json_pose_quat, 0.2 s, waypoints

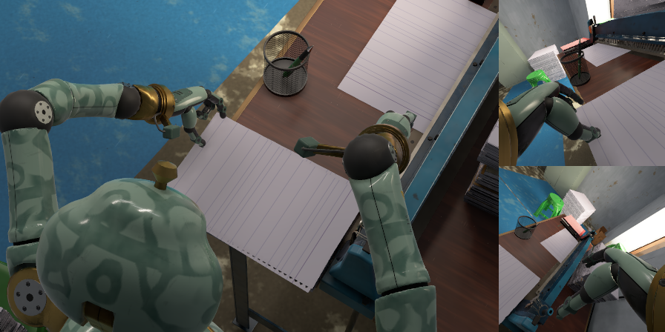R 445 -94 340, 0 0 -100, 100 0 0, 81, tips 13 -10 103, 18 89 104, 3 90 105. L 481 213 54, 0 -45 -89, -100 1 0, 34, tips 13 -7 104, 13 -72 105, 6 -37 62. Camera -34 -206 1309, 35 23 -91, 54 -84 -1
{"right": {"position": [0.445, -0.094, 0.340], "rotation": [0.000, -0.707, -0.707, 0.002], "gripper": 0.081, "thumb": [0.013, -0.010, 0.103], "index": [0.018, 0.089, 0.104], "middle": [0.003, 0.090, 0.105]}, "left": {"position": [0.481, 0.213, 0.054], "rotation": [0.164, 0.684, -0.691, 0.165], "gripper": 0.034, "thumb": [0.013, -0.007, 0.104], "index": [0.013, -0.072, 0.105], "middle": [0.006, -0.037, 0.062]}}

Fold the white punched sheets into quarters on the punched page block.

{"right": {"rotation": [0.000, -0.707, -0.707, 0.001]}, "left": {"position": [0.481, 0.213, 0.048], "rotation": [0.164, 0.684, -0.691, 0.166], "gripper": 0.031, "thumb": [0.013, -0.010, 0.104], "index": [0.013, -0.068, 0.105]}}
